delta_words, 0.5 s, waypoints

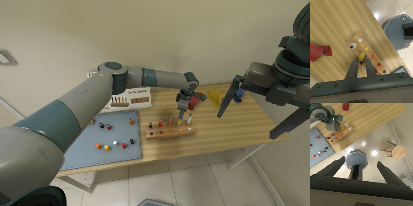R 259 325 215, 0 100 -1, 86 0 -51, 128. L 158 660 487, 0 100 0, -36 0 -93, 24. Base. Camera 813, 0 75 67, 100 0 0

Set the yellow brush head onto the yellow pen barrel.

R right 0 tipaway 0 L left 5 down 12 near 2 cw 1 close 11 B500500500
